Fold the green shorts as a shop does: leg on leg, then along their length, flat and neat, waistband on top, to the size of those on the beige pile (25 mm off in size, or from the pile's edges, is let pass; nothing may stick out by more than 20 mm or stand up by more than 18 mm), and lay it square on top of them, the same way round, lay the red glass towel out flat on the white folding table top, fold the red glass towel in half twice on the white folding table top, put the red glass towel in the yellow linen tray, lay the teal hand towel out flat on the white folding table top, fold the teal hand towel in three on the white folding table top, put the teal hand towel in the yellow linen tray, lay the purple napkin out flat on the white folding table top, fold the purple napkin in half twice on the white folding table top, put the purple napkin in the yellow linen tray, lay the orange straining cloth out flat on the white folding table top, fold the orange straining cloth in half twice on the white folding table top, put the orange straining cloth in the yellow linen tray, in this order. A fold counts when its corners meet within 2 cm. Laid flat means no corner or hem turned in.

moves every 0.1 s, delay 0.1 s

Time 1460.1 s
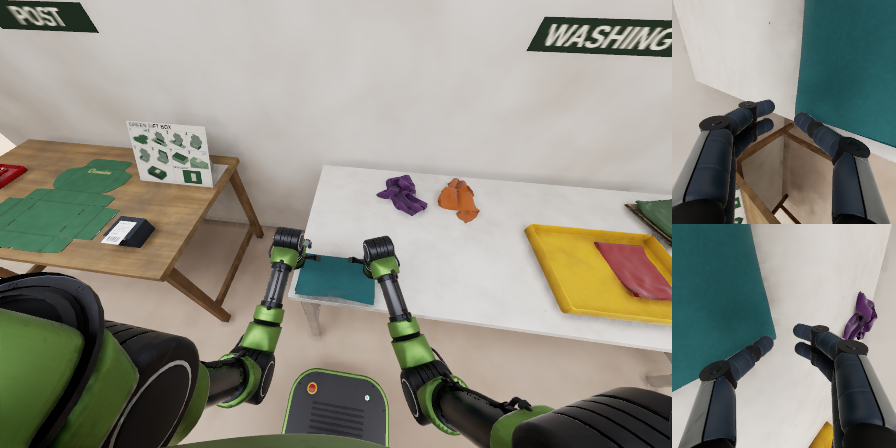C551 R532695363510575565512434574022t500480646i512519647m488519647e549654257 L468695372514576564483566426022t500520645i512481647m488481647e447655265 E508552

R494496480502499500500 L501496480502501499500
R494497479502499500500t500499500i500501500m500501500 L501496480502501499500t500501500i500499500m500499500
R494497479502499500500 L501497480
R494498478502499500500t500498500i500502500m500502500 L501497479502501500500t500502500i500498500m500498500
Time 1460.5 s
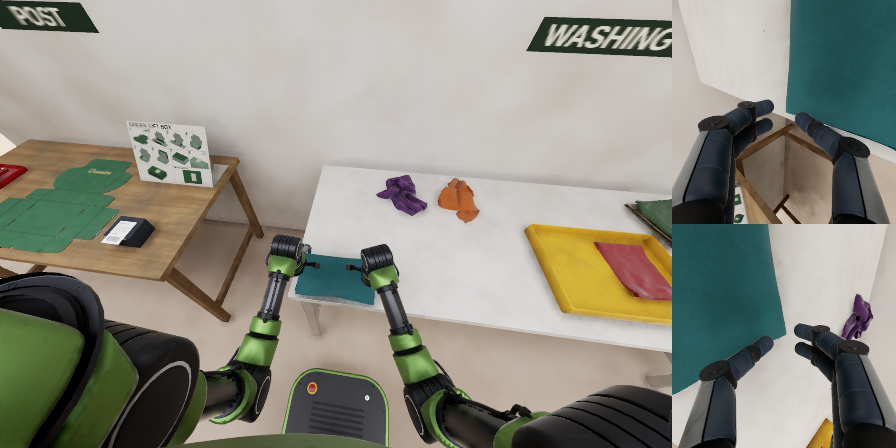C551 R529694356510574567511432573023t500479646i512520647m488519647e550655251 L468694365516574565482567428024t500521646i512480647m488480647e445656258 E508552

R493499479502499499500 L501498478502501500500t500501500
R493499479502500499500t500498500i500502500m500503500 L500498478503501499500t500502500i500498500m500498500
R494498479503500500500 L500499478
R494498479503500500500t500498500i500502500 L500499478502500499500t500502500i500498500m500498500
